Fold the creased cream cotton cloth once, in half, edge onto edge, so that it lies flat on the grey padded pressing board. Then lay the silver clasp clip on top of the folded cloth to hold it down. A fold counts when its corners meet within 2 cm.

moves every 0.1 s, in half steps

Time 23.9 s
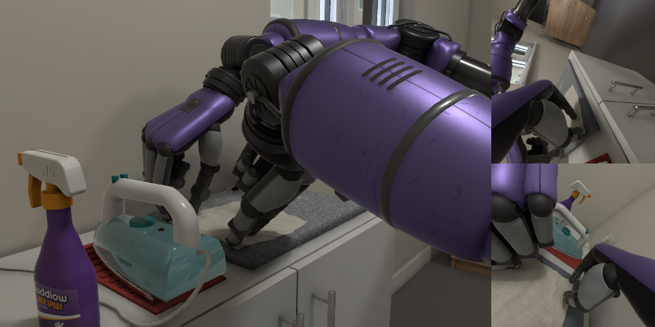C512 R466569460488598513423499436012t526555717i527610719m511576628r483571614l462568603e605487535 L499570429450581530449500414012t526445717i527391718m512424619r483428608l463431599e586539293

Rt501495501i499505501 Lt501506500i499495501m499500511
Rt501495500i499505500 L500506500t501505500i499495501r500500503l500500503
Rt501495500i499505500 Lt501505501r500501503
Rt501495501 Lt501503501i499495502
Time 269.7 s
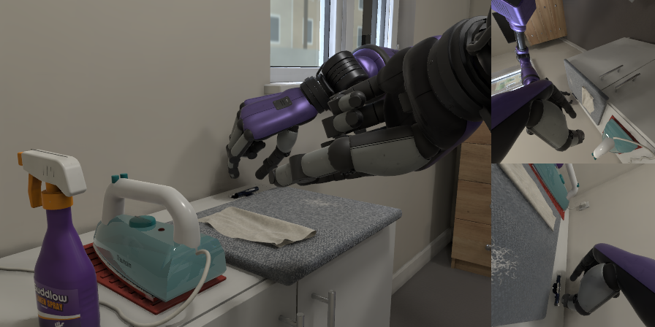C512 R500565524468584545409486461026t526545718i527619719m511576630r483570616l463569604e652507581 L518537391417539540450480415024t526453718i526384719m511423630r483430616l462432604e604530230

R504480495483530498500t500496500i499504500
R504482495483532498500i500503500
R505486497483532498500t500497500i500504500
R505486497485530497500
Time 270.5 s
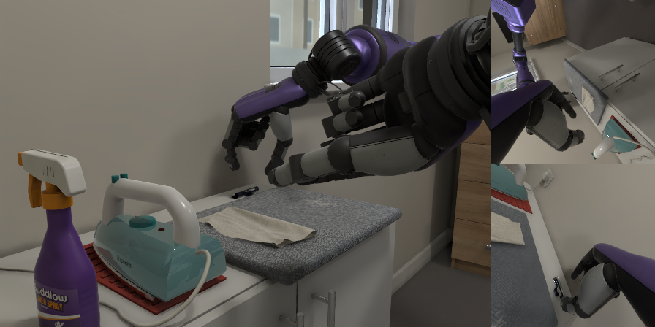C512 R503560521488595528402484512038t526537718i526627719m511576630r483570616l463569604e643497574 L518536391417538540450480416024t526453718i526384719m511423630r483430616l462432604e604529230

R508492498482532496500t500497500i500503500
R508492498482530496500t500498500
R508490498483530498500
R507490501485530497500
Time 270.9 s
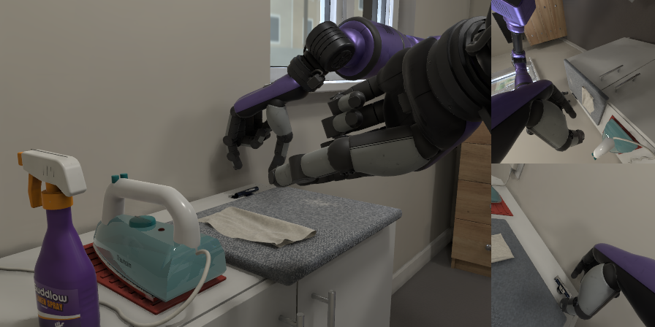C512 R504559520495598517407489534043t526534718i526630719m511576630r483570616l463569604e641494571 L518537391417538540450480416024t526453718i526384719m511423630r483430616l462432604e604529230

R507494501485530497500
R508496498485528497500e463494475
R508496498486526496500
R508496498489520497500
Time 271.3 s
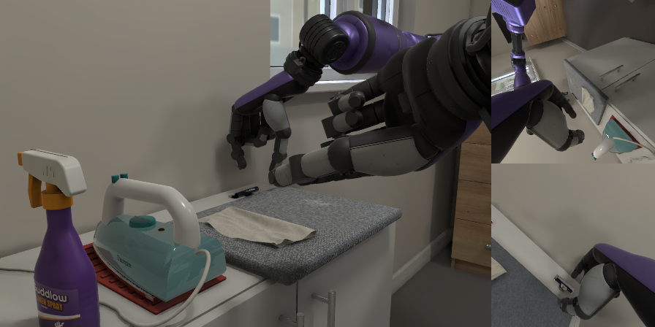C512 R506558519499600503418497557043t526534718i526630719m511576630r483570616l463569604e638493569 L518537391417538540450480416024t526453718i526384719m511423630r483430616l462432604e604529230

R508498498492514498500
R508498498
R507498496
R509498495
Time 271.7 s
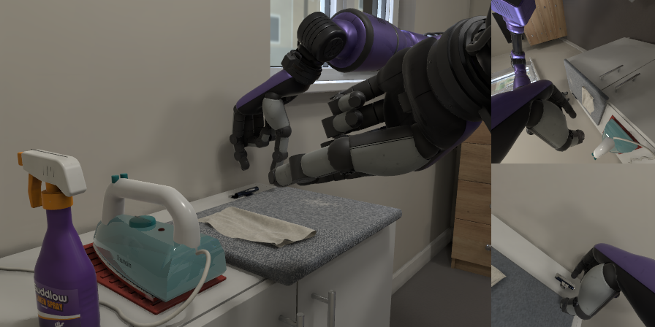C512 R507558518500600499422500562043t526534718i526630719m511576630r483570616l463569604e638492569 L518537391417538540450480416024t526453718i526384719m511423630r483430616l462432604e604529230

R507498496
R505498497
R505500497
hold
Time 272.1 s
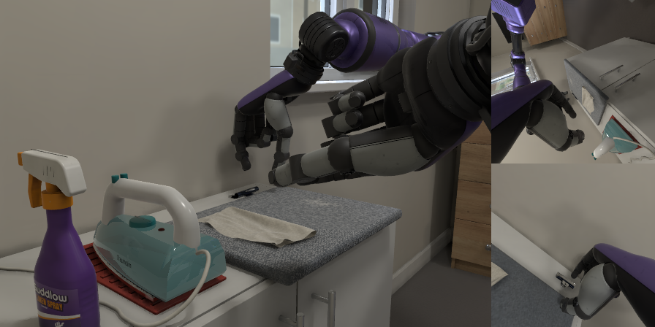C512 R508559517500600500422500562043t526534718i526630719m511576630r483570616l463569604e638492569 L518537391417538540450480416024t526453718i526384719m511423630r483430616l462432604e604529230

hold
hold
Rt500499500i500501500
Rt499492502i499511502
Rt499475503i499528503
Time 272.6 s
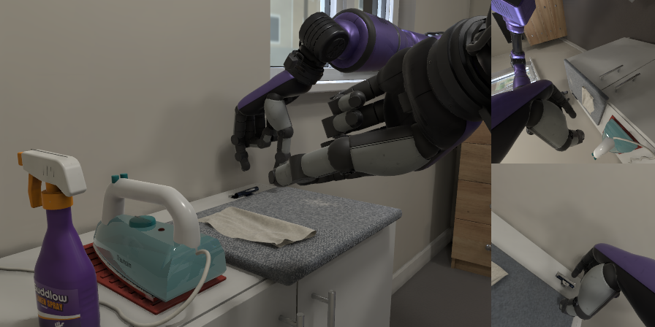C512 R508559517500600500422500562054t526528719i526639721m511576630r483570616l463569604e638492569 L518537391417538540450480416024t526453718i526384719m511423630r483430616l462432604e604529230

Rt501465501i500536500
Rt501465498i501531497
Rt501476497i501522496
Rt500485497i501512497
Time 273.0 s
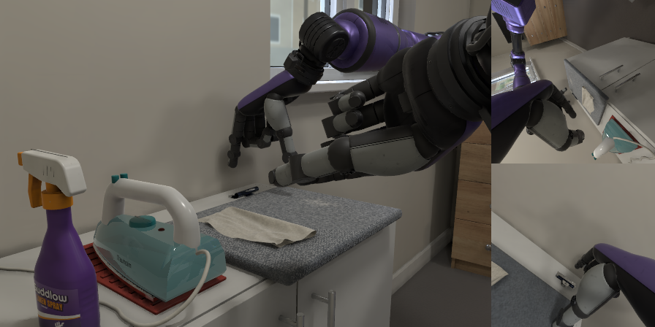C512 R508559517500600500422500562115t527486718i526680718m511576630r483570616l463569604e638492569 L518537391417538540450480416024t526453718i526384719m511423630r483430616l462432604e604529230

hold
hold
R502500499t500502501i500497501
R499500498t500511501i499491501
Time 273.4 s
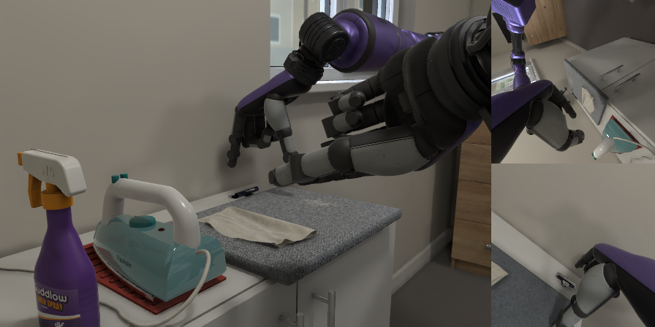C512 R508559517500600500422500562118t527483716i527679719m511576630r483570616l463569604e638492569 L518537391417538540450480416024t526453718i526384719m511423630r483430616l462432604e604529230

R497504502t500513501i499488501
R494506506t500512501i500488500
R492510511i500488500
R489512513i500488500
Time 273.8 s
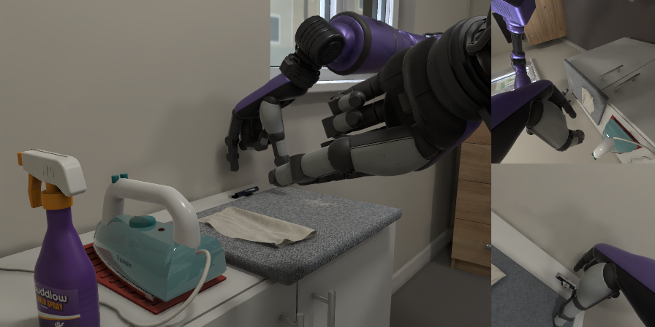C512 R506561519501600500422500562093t527499721i526660719m511576630r483570616l463569604e637492568 L518537391417538540450480416024t526453718i526384719m511423630r483430616l462432604e604529230

R487512514i500488500
R485512515t499503498i500488500
R485512515t500510499i500488500
R485514515t500511500i500488500
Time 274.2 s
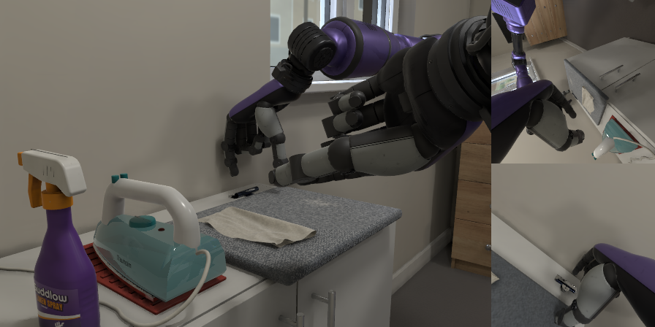C512 R502564522501600500421501562078t526505718i526644719m511576630r483570616l463569604e636494568 L518537391417538540450480416024t526453718i526384719m511423630r483430616l462432604e604529230

R487514514t500512500i500488500
R488514511t500512500i500488498
R491510509t500511500i500488490
R494506506t500511500i501489485
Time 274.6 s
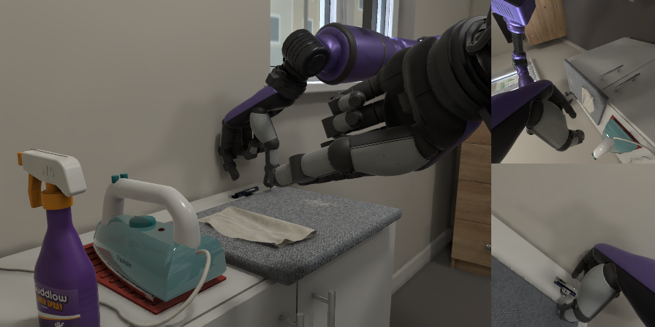C512 R500568524501600500421501562054t526520718i527623712m511576630r483570616l463569604e634495568 L518537391417538540450480416024t526453718i526384719m511423630r483430616l462432604e604529230

R497504504t500511500i502489483
R496502505t500511500i501501492
Rt500511494i500503496
Rt501512488
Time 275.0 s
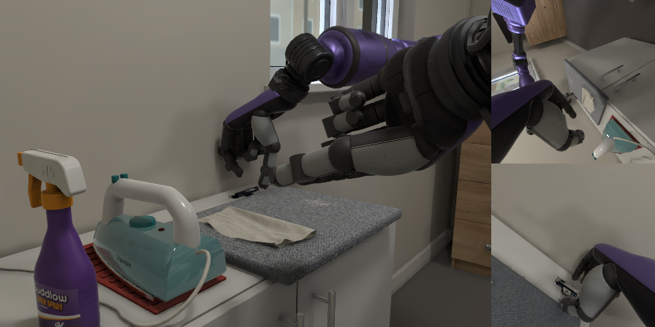C512 R499569524498600501422498562032t527535714i530611698m511576630r483570616l463569604e635495568 L518536391417538540450480416024t526453718i526384719m511423630r483430616l462432604e604529230

Rt501511484
Rt500505488
Rt501505490i500503500
R502496503t502506498i500501500
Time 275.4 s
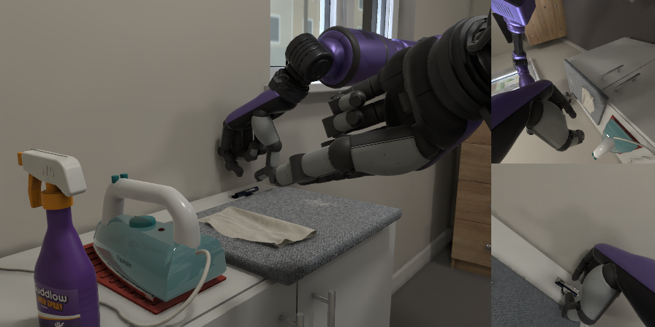C512 R499569524498600501422498562021t528545697i530609697m511576629r483570616l463569604e635495569 L518536391417538540450480416024t526453718i526384719m511423630r483430616l462432604e604529230

R508496498t500504502i501494498m500500496r500500496l501500497
R512496493t500508501i502489496m500499494r500500495l501501496
R513498490t501514496i503483494m500499494r500500495l501501496
Rt502518490i502485495m500500494r500500495l501501496
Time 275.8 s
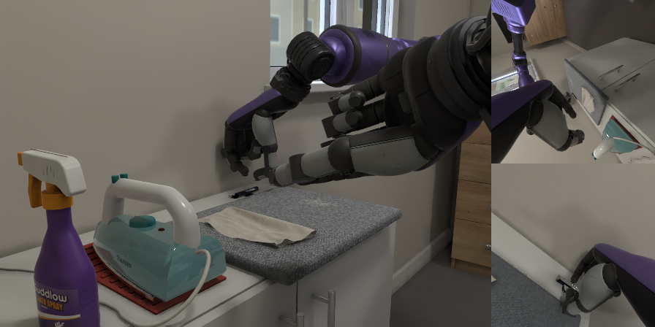C512 R501568522499600500422499562000t529558696i533595692m511575623r483570610l463570599e635495569 L518536391417538540450480416024t526453718i526384719m511423630r483430616l462432604e604529230

Rt500500497i498507504m500502507r500500505l500499504
R503498501t500501499i498507504m500501505r500500503l500499503
Rt500495503i498511505m499502506r500500504l500499504
Rt500495502i499508502m499500503r500500502l500500502
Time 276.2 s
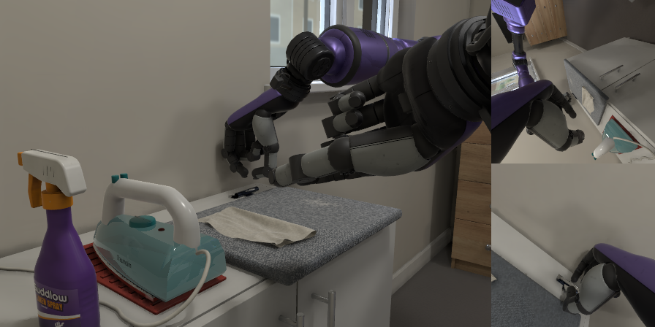C512 R501569522500600500422500562002t530560694i531602696m511576627r483570613l463569602e635495568 L518537391417538540450480416024t526453718i526384719m511423630r483430616l462432604e604529230

R503492498t499487502i498514502
R503490498t500498501i499503501m500500501l500500501e476504486
R501486497t500494500i499506500
R502490499t499492505i497512510
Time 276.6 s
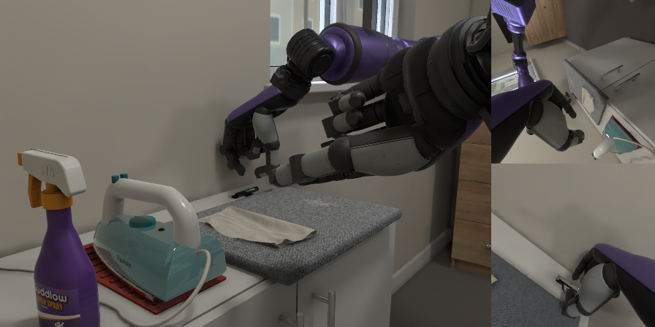C512 R501567522500600500422500562019t529550696i529615699m511576630r483570615l463568604e635495568 L518537391417538540450480416024t526453718i526384719m511423630r483430616l462432604e604530230

R502494499t498488512i497513513
Rt495489512i498508509
Rt497494508i499502503
Rt499498503
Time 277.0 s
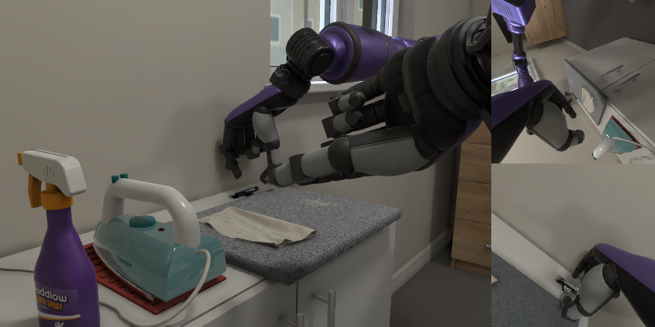C512 R501567522500600500422500562037t525538711i526627711m511576630r483570615l463568604e635495568 L518537391417538540450480416024t526453718i526384719m511423630r483430616l462432604e604529230

Rt499499500
R503496501t501499499
hold
hold
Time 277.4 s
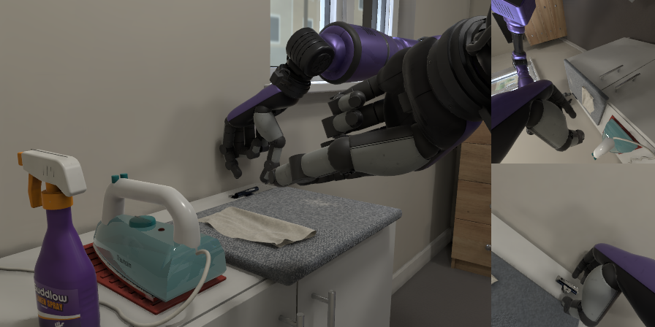C512 R501566522500600500422500562038t526537710i526627712m511576630r483570615l463568604e635495568 L518537391417538540450480416024t526453718i526384719m511423630r483430616l462432604e604529230

R504496491499500498500
R505494481497500495500
R506490474494500494500
R504490470493500492500
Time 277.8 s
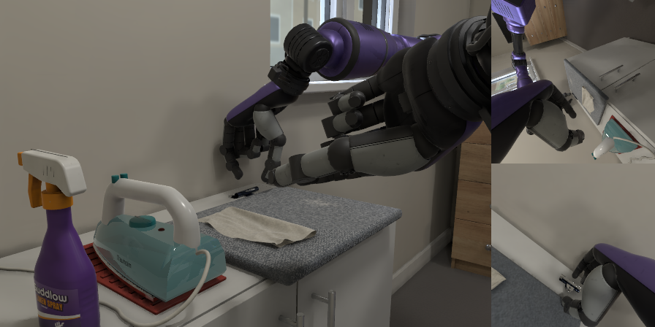C512 R502565517503600497422505562038t526537710i526627712m511576630r483570615l463568604e633494567 L518537391417538540450480416024t526453718i526384719m511423630r483430616l462432604e604529230

R503492464492502490500
R498496455491502489500
R494496453491500489500
R490496453491500489500
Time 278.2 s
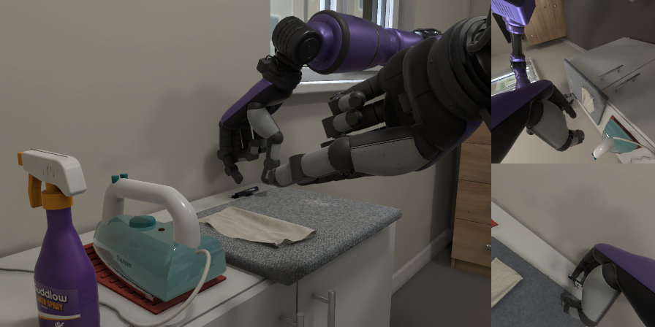C512 R502565509511599491423514562038t526537710i526627712m511576630r483570615l463568604e628490561 L518537391417538540450480415024t526453718i526384719m511423630r483430616l462432604e604529230

R488498454492502490500
R485502453491502491500e441504451
R482504455493500495500
R482504460496500497500
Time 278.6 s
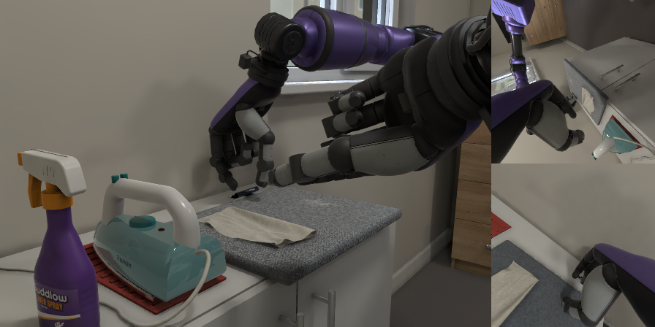C512 R498566498519597485425524562038t526537710i526627712m511576630r483570615l463568604e619489553 L518537391417538540450480416024t526453718i526384719m511423630r483430616l462432604e604529230

R486504467
R489502476499500503500
R495506491
R499512498
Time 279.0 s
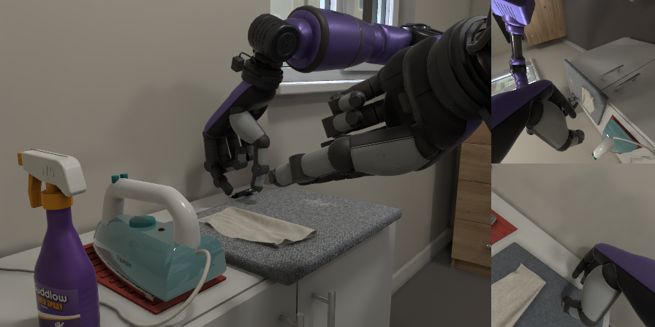C512 R496567493519597485425525562038t526537710i526627712m511576630r483570615l463568604e615488548 L518537391417538540450480416024t526453718i526384719m511423630r483430616l462432604e604529230

R503516501
R503518501
R503516501
R503512501
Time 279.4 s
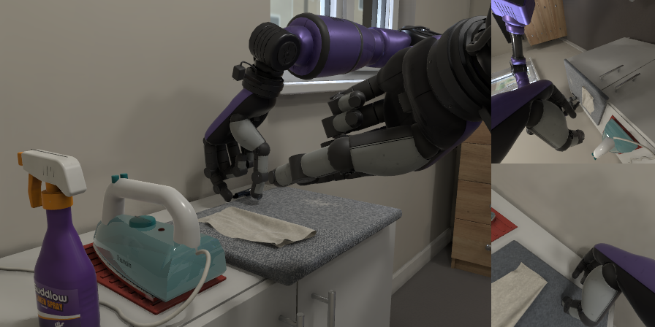C512 R496571493519597485425524562038t526537710i526627712m511576630r483570615l463568604e615489549 L518537391417538540450480416024t526453718i526384719m511423630r483430616l462432604e604529230

hold
R503500501
hold
R503498501
hold
R505498497
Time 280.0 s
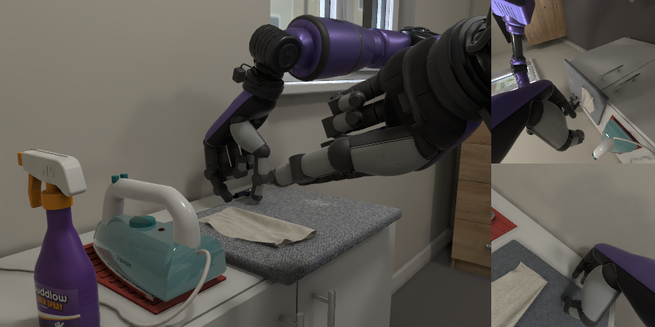C512 R496572494519597485425524562038t526537710i526627712m511576630r483570615l463568604e616490550 L518537391417538540450480416024t526453718i526384719m511423630r483430616l462432604e604529230

R510498494
R512500493
R512498493
R511498491
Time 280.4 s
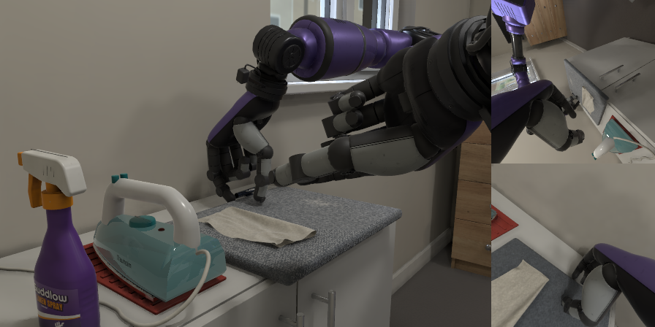C512 R497572492518597485425524562038t526537710i526627712m511576630r483570615l463568604e616489550 L518537391417538540450480416024t526453718i526384719m511423630r483430616l462432604e604529230

R511496491
R511498491
R511498491e478514485
R511498491i501496499
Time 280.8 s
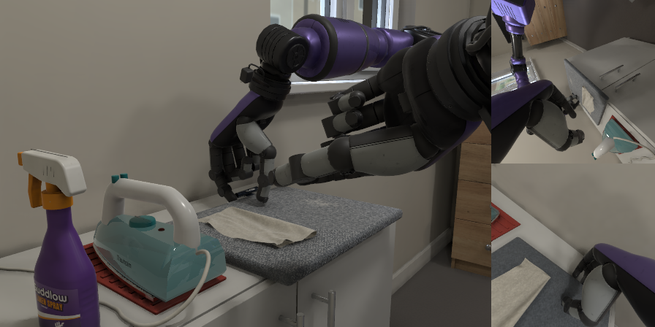C512 R499572491518597485425523562040t526537710i526630712m511576630r483570615l463568604e617489551 L518537391417538540450480416024t526453718i526384719m511423630r483430616l462432604e604529230

R513500490i501494499
R515500489
R515500489i501493499
R513500490i501494499
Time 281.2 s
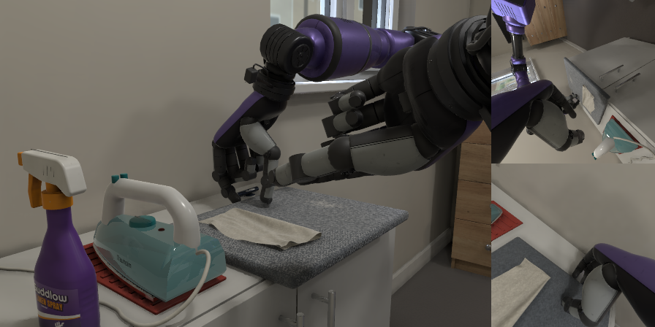C512 R501572489518597485425523562039t527537710i526628712m511576630r483570615l463568604e617489551 L518536391417538540450480416024t526453718i526384719m511423630r483430616l462432604e604530230

R511498491i501494499
R514498492
R514498492
R513498490
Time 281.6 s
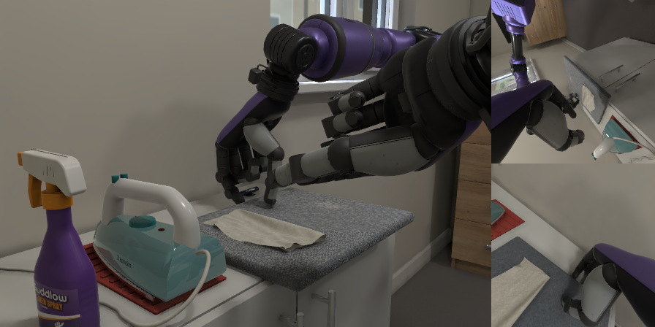C512 R503573488518597485425524562039t526537710i526627711m511576630r483570615l463568604e618489551 L518537391417538540450480416024t526453718i526384719m511423630r483430616l462432604e604530230

R513498490
R513498490
R511498491
R511498491
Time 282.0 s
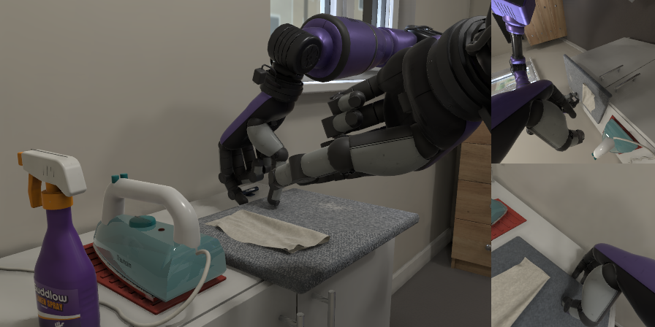C512 R505573486518597485425524562038t526537710i526627711m511576630r483570615l463568604e618489552 L518537391417538540450480416024t526453718i526384719m511423630r483430616l462432604e604530230

R512498489i500495500
R512496489
R512496489
R511498491
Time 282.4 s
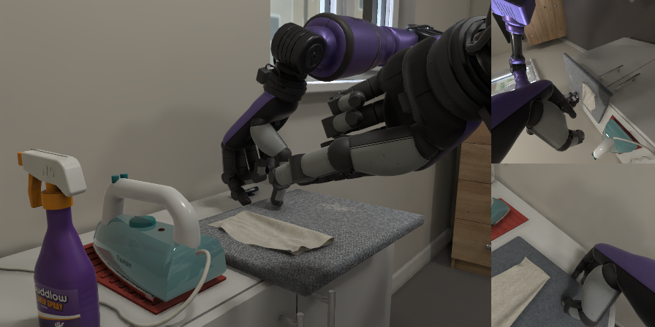C512 R507573484518597485425524562038t526537710i526626712m511576630r483570615l463568604e619488551 L518537391417538540450480416024t526453718i526384719m511423630r483430616l462432604e604530230

hold
Ri501496499
hold
hold
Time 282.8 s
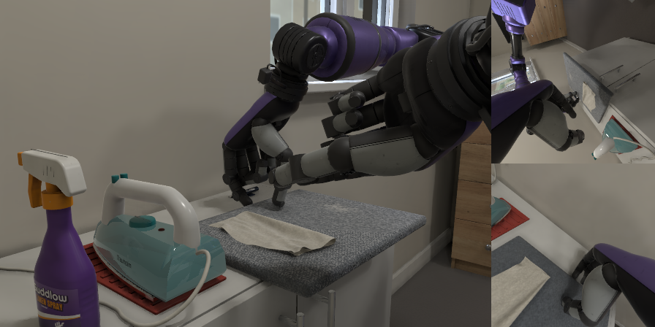C512 R507573484518597485425524562038t526537710i527626712m511576630r483570615l463568604e619488552 L518537391417538540450480416024t526453718i526384719m511423630r483430616l462432604e604530230

R498490501
R492478507t500501499i500496498
R493474513501500502500
R496480518502500503500t500501498i500500498
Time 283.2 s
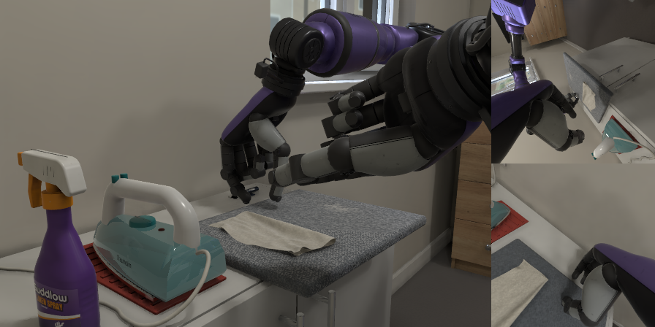C512 R506570485518597485425524562036t527538710i527623710m511576630r483570615l463568604e619487551 L518537391417538540450480415024t526453718i526384719m511423630r483430616l462432604e604529230

R500488525505500504500t500502499i500501500m500500499
R500488532506498506500t500501498i500501497m500500501
R500484537507498508500t500501500i499500500m500499500e498512505
R498482542506500510500t500499500i500501499m500500501
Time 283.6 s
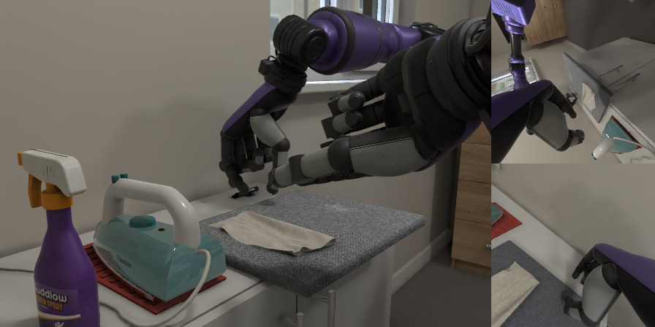C512 R505567492514598489423518562034t527540708i527623708m511576630r483570615l463568604e622487554 L518537391417538540450480416024t526453718i526384719m511423630r483430616l462432604e604530230

R498488549508500510500t500502497
R499492556508500510500t500506498i500495498m500500497r500500498l501500498
R500496557508500510500t500501497i500498494m500500499r499500500l501500500
R500498557509500511500t501502497i500499500
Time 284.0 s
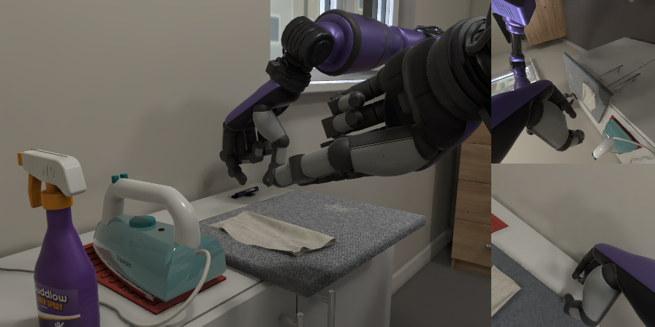C512 R504565503507600494422509562029t527543705i527620705m511576628r483570614l463568603e628489560 L518537391417538540450480416024t526453718i526384719m511423630r483430616l462432604e604530230

R502504556509498509500t501506498i501495499m500500498r500501497l500500498e504522516
R502508556509500509500t500499498i500500498m500500501r500500501l500500501
R501510552506500506500t500500501i500499499m500500501r500500501l500500501
R499512548t500495500i500504499m500500502r500500502
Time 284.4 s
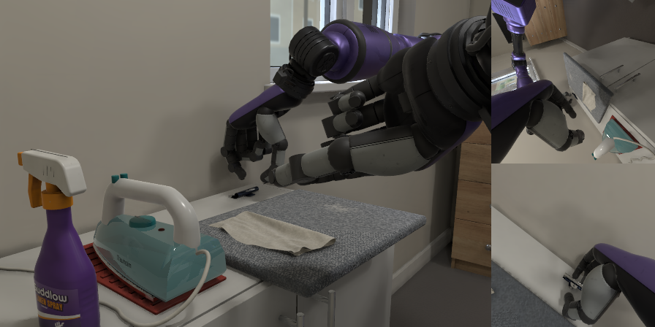C512 R503567515500600499421501562028t527544703i528620704m511576629r483570615l463568604e634493566 L518537391417538540450480416024t526453718i526384719m511423630r483430616l462432604e604530230

R500508541501500502500t500498499i500502499
R501508531t500499497i500501498
R503504517
hold
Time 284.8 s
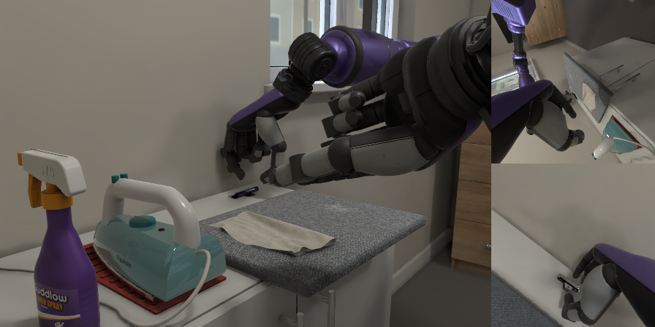C512 R503569522500600499421500561030t527542701i528622702m511576629r483570615l463568604e636496569 L518537391417538540450480416024t526453718i526384719m511423630r483430616l462432604e604530230

hold
R503498501
hold
hold
R502500499t501502497i501498497
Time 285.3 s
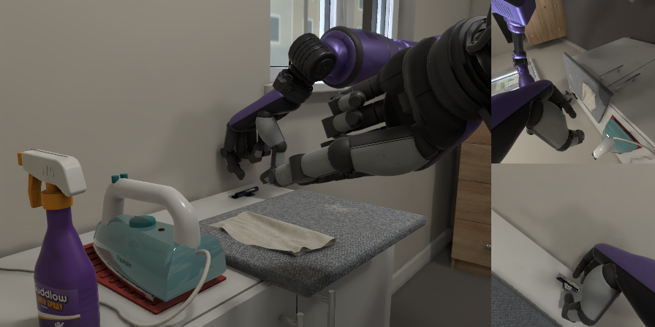C512 R503569522500600500421500562030t527542700i528622702m511576629r483570615l463568604e636496569 L518537391417538540450480416024t526453718i526384719m511423630r483430616l462432604e604530230

R500504500t500502500i500497499r500500499
R501508502t500499501i500499499r500500501
R501508502t501501500r500500501
R503508501t501503500i501497499m500500498r500500498l501500498
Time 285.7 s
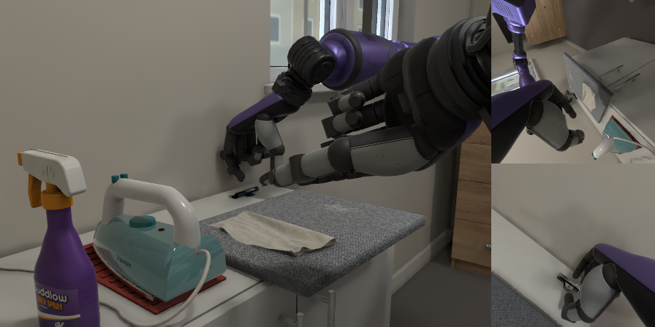C512 R502571522500600500421500562029t528543700i528620700m511576629r483570616l463568604e636496569 L518537391417538540450480416024t526453718i526384719m511423630r483430616l462432604e604530230

R503508501t501502496i501499498m500500501r500500499l501500500
R503508501t500502498i500498499m500501500r500500499l500500499
R503508501t500499498i500501499m500501501r500500501l500500501
R502508499t500501501i500499500
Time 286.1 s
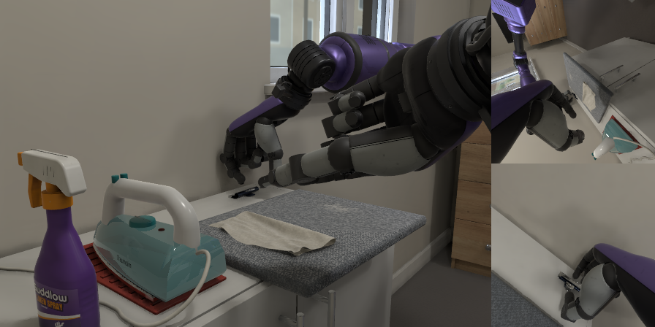C512 R502573523500600500421500562026t528545697i529618699m511576629r483570615l463568603e636497570 L518537391417538540450480416024t526453718i526384719m511423630r483430616l462432604e604530230

R502510499t500504500i500496498m500500495r500501496l501501497
R502510499t500500498i500501499m500500501r500500501l500500501
R504510500r500500502
R504510500
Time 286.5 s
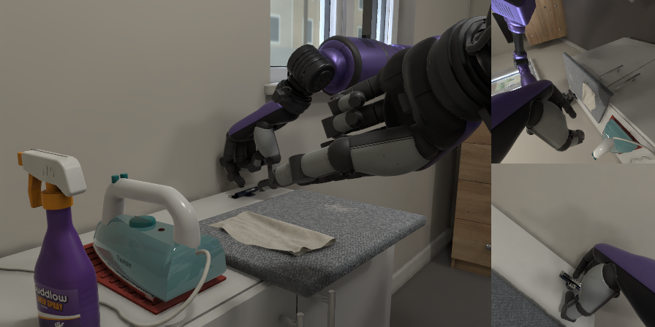C512 R502576522500600500421500562025t528546695i529619698m511576629r483570615l463568604e636497570 L518537391417538540450480416024t526453718i526384719m511423630r483430616l462432604e604530230

R504510500t500499500e475510489
R502508499
R502504499
hold
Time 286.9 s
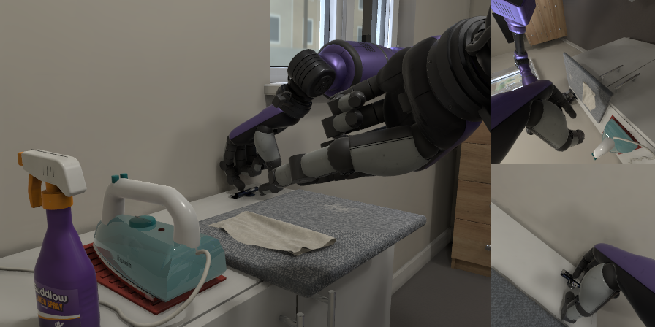C512 R502578522500600500421500562027t528545695i529619698m511576630r483571616l462568605e635499570 L518537391417538540450480416024t526453718i526384719m511423630r483430616l462432604e604530230

hold
R503498501
hold
hold
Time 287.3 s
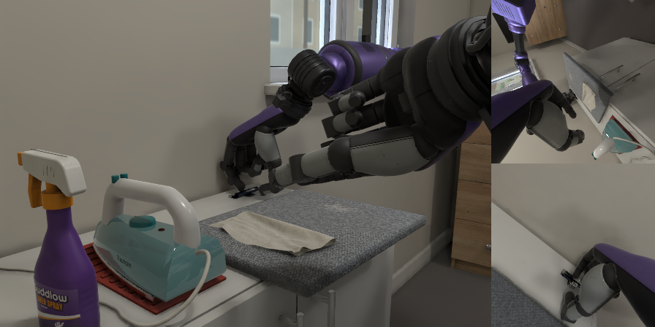C512 R502578522500600500421500562027t528545695i529619698m511576630r483571616l462568605e635499570 L518537391417538540450480416024t526453718i526384719m511423630r483430616l462432604e604530230

R507496501
R511496499
R514496497
R513498495
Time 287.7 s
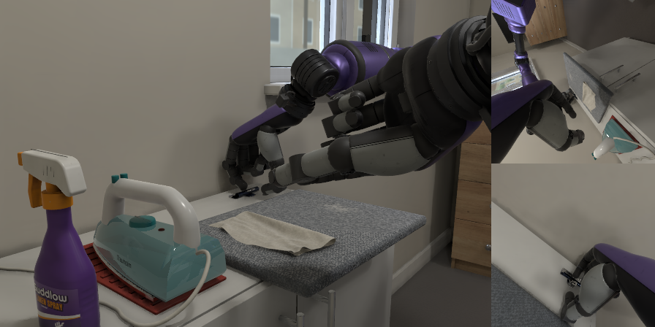C512 R504578522499600500421500562027t528545695i529619698m511576630r483571616l462568605e636499571 L518537391417538540450480416024t526453718i526384719m511423630r483430616l462432604e604530230

R512498493
R511498491
R511498491
R512498493
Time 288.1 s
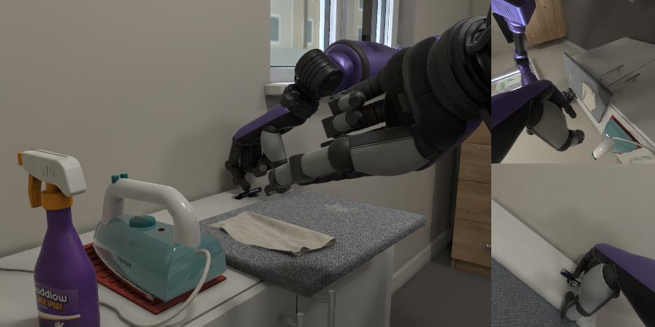C512 R506578520499600500421500562027t528545695i529619698m511576630r483571616l462568605e637499571 L518537391417538540450480416024t526453718i526384719m511423630r483430616l462432604e604530230

R513500495
R513498495
R510498494
R505500497
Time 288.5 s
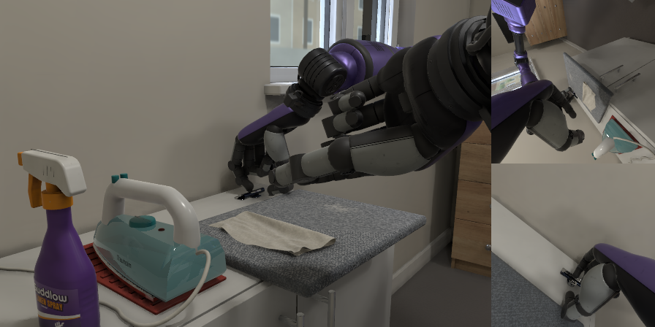C512 R508578519500600500421500562025t528546695i529619698m511576630r483571616l462568605e638499572 L518537391417538540450480416024t526453718i526384719m511423630r483430616l462432604e604530230

hold
hold
R500500500t501498501
R497498502
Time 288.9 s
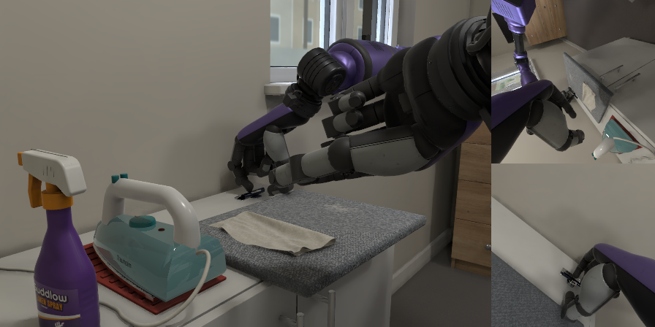C512 R508578519500600499421501562026t528545696i529619698m511576630r483571616l462568605e637499571 L518537391417538540450480416024t526453718i526384719m511423630r483430616l462432604e604530230

R493496504t501498501
R493494504
R493494504t499500500
R492496507
